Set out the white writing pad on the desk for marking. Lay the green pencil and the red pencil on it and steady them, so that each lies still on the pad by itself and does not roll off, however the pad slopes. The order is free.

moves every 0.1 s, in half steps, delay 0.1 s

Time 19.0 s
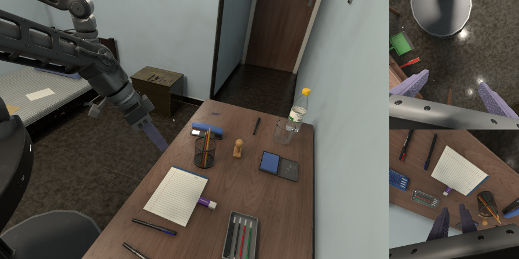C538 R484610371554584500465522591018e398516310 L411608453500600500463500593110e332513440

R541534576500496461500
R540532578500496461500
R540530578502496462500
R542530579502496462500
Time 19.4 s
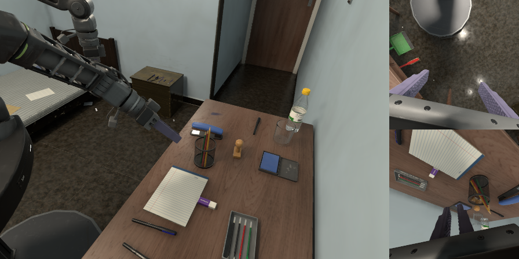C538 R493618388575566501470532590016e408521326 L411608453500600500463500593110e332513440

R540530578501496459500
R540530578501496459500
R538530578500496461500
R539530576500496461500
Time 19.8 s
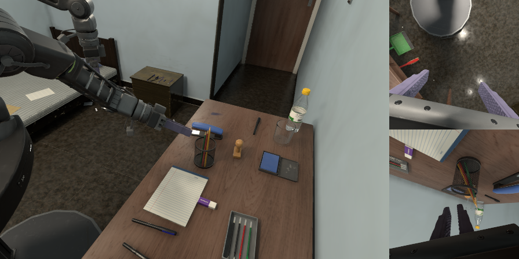C538 R503626405590543503478539589016e417534346 L411608453500600500463500593110e332513440

R540530570502496462500
R542532560501496466500
R539530539501498476500
R532524511501498488500
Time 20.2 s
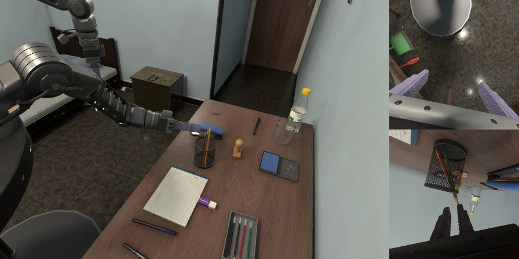C538 R512633420598520505487544589016e421554364 L411608453500600500463500593110e331513440

R522514494 L498498498
R510506494
hold
hold
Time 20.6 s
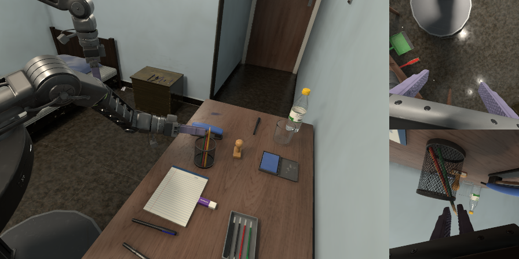C538 R516636420598516506488544589016e423562366 L411608453500600500463500593110e331513440

hold
hold
R498496498 L498498498
R499496496 L499496496
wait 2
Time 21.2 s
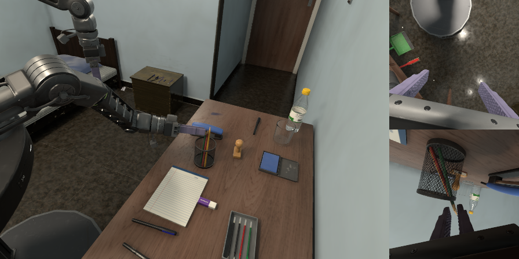C538 R516636420598516506487544589016e423561366 L411607453500600500463500593110e331513440

hold
R503500497
R507504497502500500500
R509506496502498500500
R507504495
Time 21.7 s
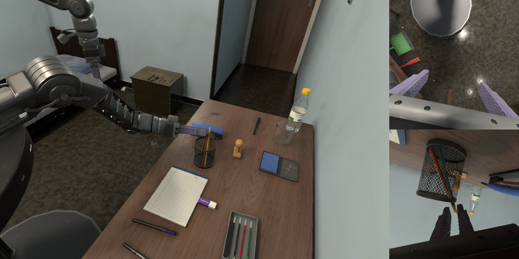C538 R517637420598517506487543589016e423562366 L411607453500600500463500593110e331513440

R503502497
R500500498
hold
R498498498500500500484
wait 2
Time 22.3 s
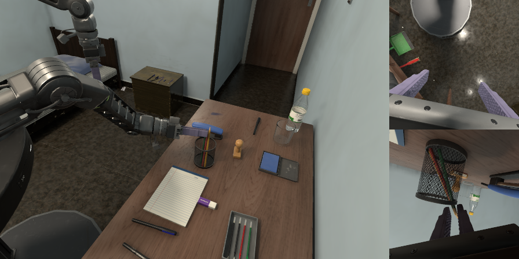C538 R518637420598517507487543589016e424563366 L411607453500600500463500593110e331513440

hold
hold
hold
hold
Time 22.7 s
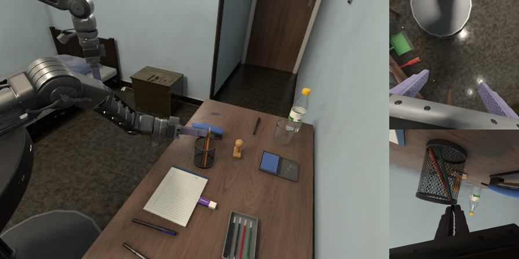C538 R518637420598517507487543589006e424563366 L411607453500600500463500593110e331513440

hold
R498482502
R496460507
R495434513
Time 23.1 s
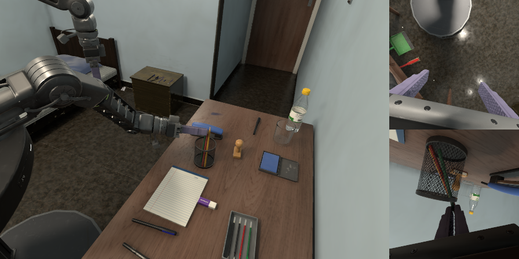C538 R518635420598517507487543589006e423562365 L411607453500600500463500593110e331513440

R499414516
R500402518
R501404516499500504500
R496436499495496513500
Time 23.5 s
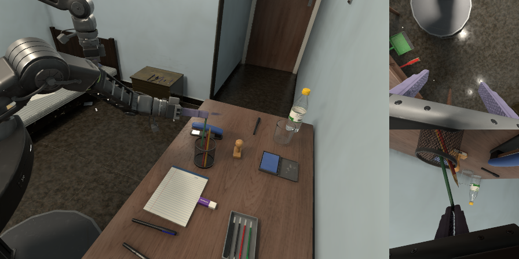C538 R517619424598517507486543589006e420552363 L411607453500600500463500593110e331513440

R493474478491490525500
R491500465487486530500 L498498498
R490514463487486532500
R490520463486488534500
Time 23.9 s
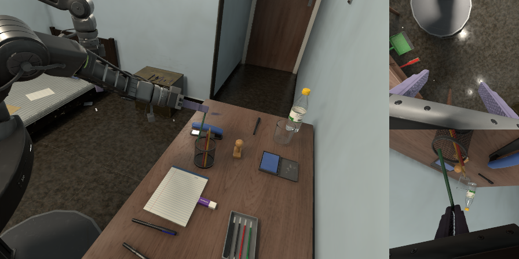C538 R516612420593535512471546584006e418540353 L411607453500600500463500593110e332513440

R488520461486488534500
R488520461486486534500
R488522461486486534500
R488522461487488532500
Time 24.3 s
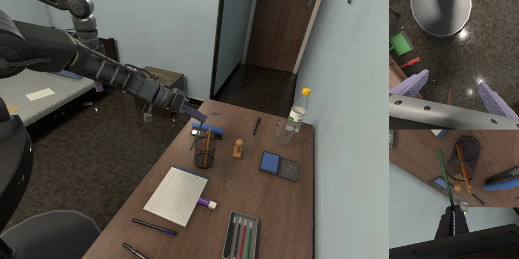C538 R514617412579559516452545575006e418533342 L411607453500600500463500593110e331513440

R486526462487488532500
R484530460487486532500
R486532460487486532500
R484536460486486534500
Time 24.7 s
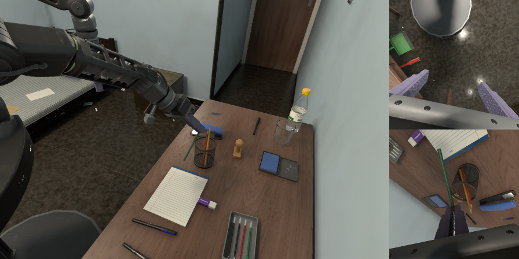C538 R511623403562577516435538566006e421533334 L411607453500600500463500593110e331513440

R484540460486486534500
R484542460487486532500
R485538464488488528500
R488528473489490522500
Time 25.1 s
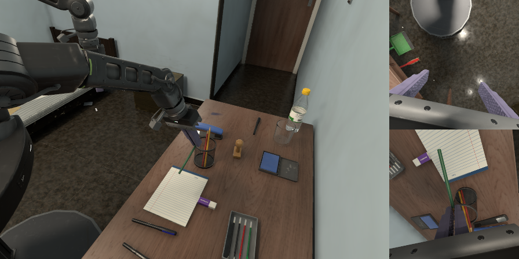C538 R508632395539591513421526555006e427539328 L411607453500600500463500593110e331513440

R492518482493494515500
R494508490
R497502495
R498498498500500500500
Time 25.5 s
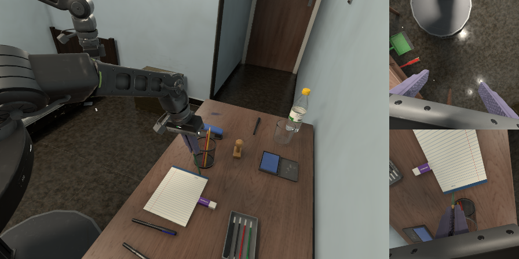C538 R506635392530595510417521551006e430544327 L411607453500600500463500593110e331513440

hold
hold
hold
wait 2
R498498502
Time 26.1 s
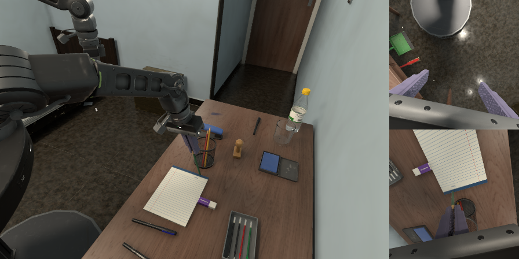C538 R506635392530595510417521551006e430544327 L411607453500600500463500593110e331513440

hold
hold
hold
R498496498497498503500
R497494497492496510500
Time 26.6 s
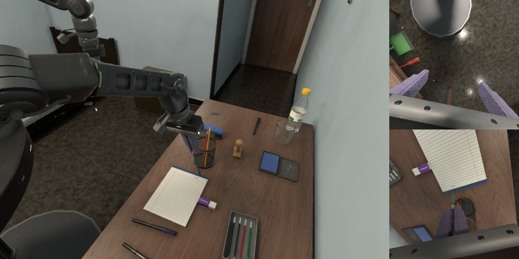C538 R506635392530595510417521551006e430544327 L411607453500600500463500593110e331513440

R495494497486496517500
R493492492483494523500
R487490483482492527500
R481488467480492526500
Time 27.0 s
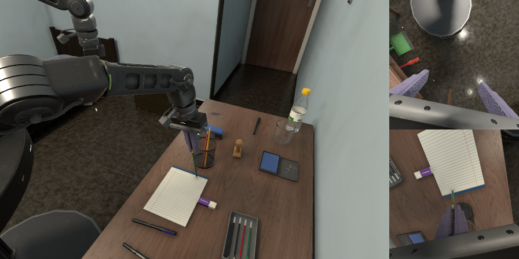C538 R506634391518598502413515547006e433550333 L411607453500600500463500593110e331513440

R472490439483494523500e501508513
R466494413486494517500e489470483
R465496398491496514500e486454462
R466500401491498512500
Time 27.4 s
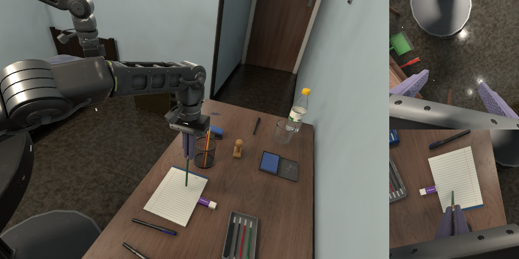C538 R501633379501600491409505540006e433551335 L411607453500600500463500593110e331513440

R474508423494498509500
R482516451496498507500
R495520485
R504520511500500500500
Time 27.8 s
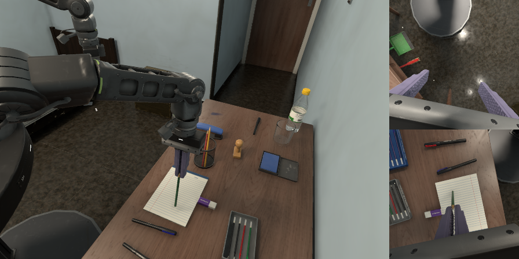C538 R495634363494599487408500539006e431545326 L411607453500600500463500593110e331513440

R509516524503500497500
R510512529505500497500
R510518529505500497500
R511522527505500497500
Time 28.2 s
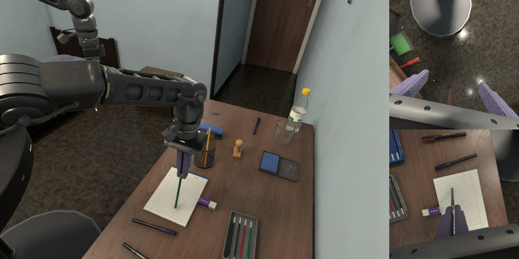C538 R497638366495599487408500539006e433548329 L411607453500600500463500593110e331513440

R511524525505500497500
R510528521
R508530518504500499500
R508526520505500497500
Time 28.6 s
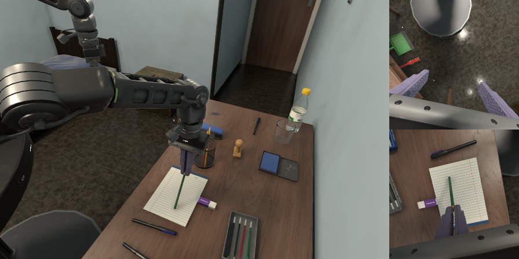C538 R500643373496599490408500539006e435553333 L411607453500600500463500593110e331513440

R506526520505500497500
R506528520505500497500
R507528516505500497500
R505530513505500497500
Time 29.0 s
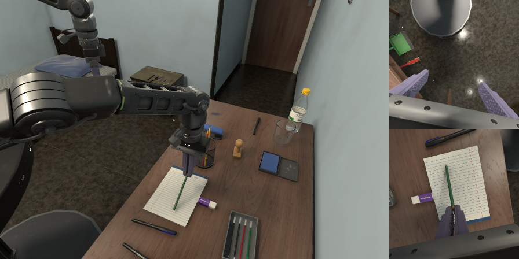C538 R501648377497600493408500539006e436558335 L411607453500600500463500593110e331513440

R504530511505500497500
R502530509504500499500
R503532507504500499500
R501532506505500497500
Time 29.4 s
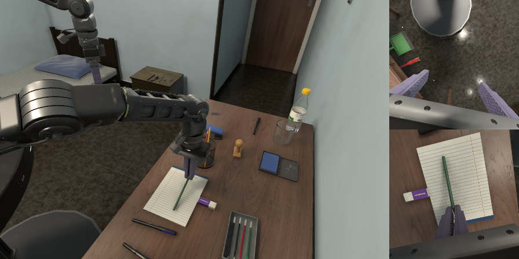C538 R502655380499600496408500539006e437562336 L411607453500600500463500593110e331513440

R499530504505500497500
R500526502504500499514
R500514500502500498510
R500504500
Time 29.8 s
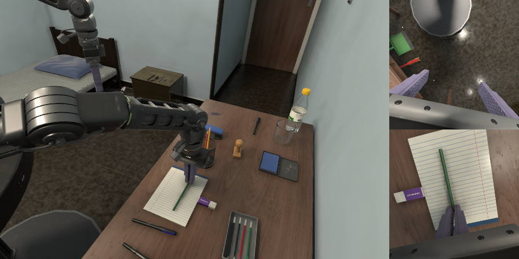C538 R503663381500600499408500539006e438565336 L411607453500600500463500593110e331513440

hold
R498498500
hold
hold
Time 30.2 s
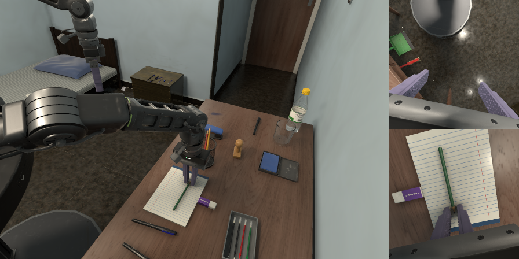C538 R503664381500600500408500539016e438565336 L411607453500600500463500593110e331513440

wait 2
Re506512491
hold
R498492498e505508489
R498474500e499494494
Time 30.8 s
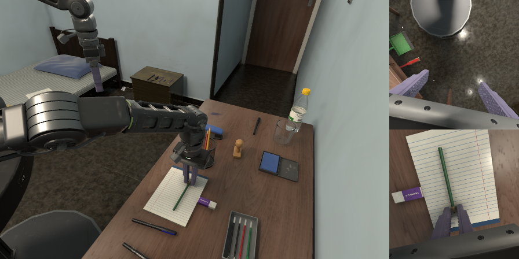C538 R503664381500600500408500539016e439566335 L411607453500600500463500593110e331513440

R497460505501502496500
R491456523503506484500
R486458536504510472500
R482462543505514468500
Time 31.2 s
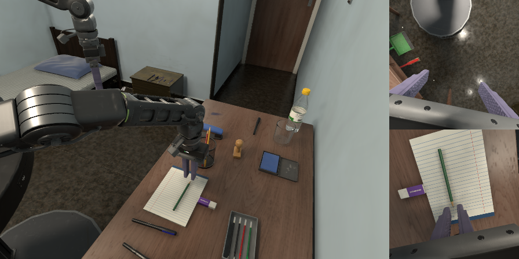C538 R503657383506600501409505541016e437559333 L411607453500600500463500593110e331513440

R484466548507514467500
R484470548508512465500
R482470547508512465500
R482468547508514465500
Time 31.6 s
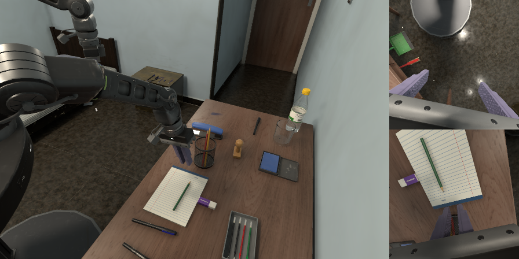C538 R499649394531595503417525550016e429544336 L411607453500600500463500593110e331513440

R484468548505514466500
R486470546505514466500
R488474545506516464500
R491474543506516464500
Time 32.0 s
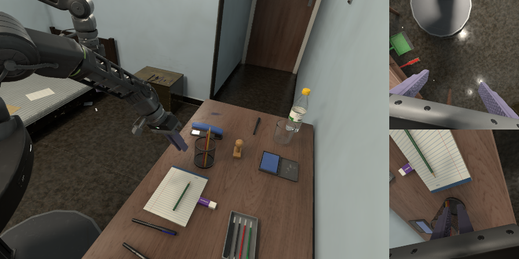C538 R496643404555584503432543559016e418536348 L411607453500600500463500593110e331513440

R495474542506514464500
R499476541508514463500e464516562
R502480539508514463500
R504482540508514465500
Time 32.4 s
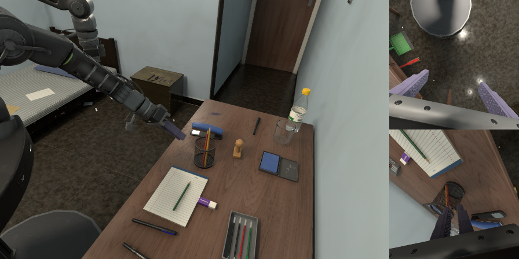C538 R495638414575566500452555568016e408536362 L411607453500600500463500593110e331513440

R508484539506514464500
R512488537506514462500
R517490534506514462500
R519492533506512464500
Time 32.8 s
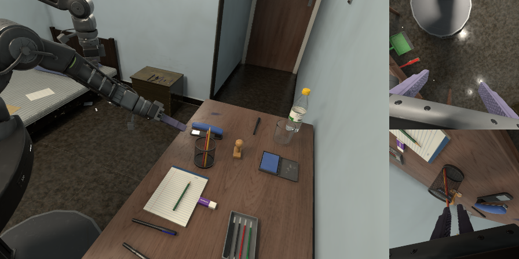C538 R497635423590543494475562575016e402547376 L411607453500600500463500593110e331513440

R522494531506512464500
R521494533508512465500
R524496532508512465500
R527500526505512466500
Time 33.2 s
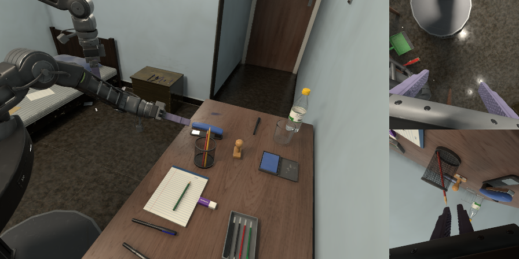C538 R502634431597519486500561579016e400566386 L411607453500600500463500593110e331513440

R528506512504510472500
R530512494
R526512485501500494500
R515506489
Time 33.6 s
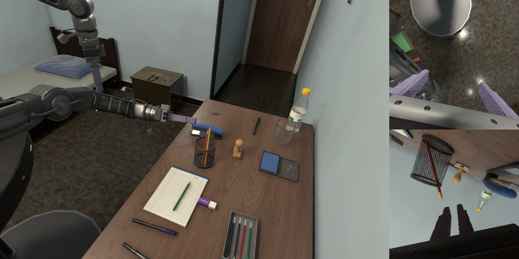C538 R508635434598501478517557580016e402590388 L411607453500600500463500593110e331513440

hold
hold
hold
hold
hold
